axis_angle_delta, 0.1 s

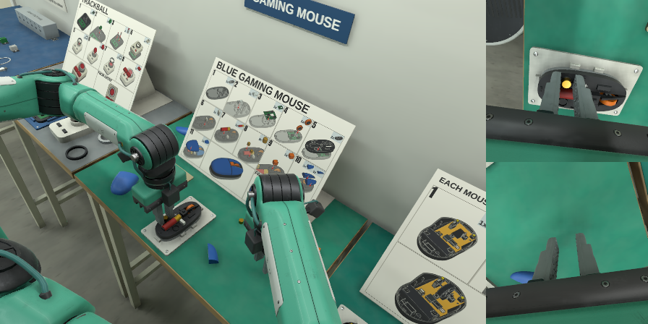R 453 -422 844, 0 0 -100, -45 -89 0, 23. L 424 -170 839, 0 0 -100, 99 -14 0, 17. Camera 76 -563 1478, 65 37 -67, 55 -83 7

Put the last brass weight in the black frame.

left position: -0.1 0.1 0.7
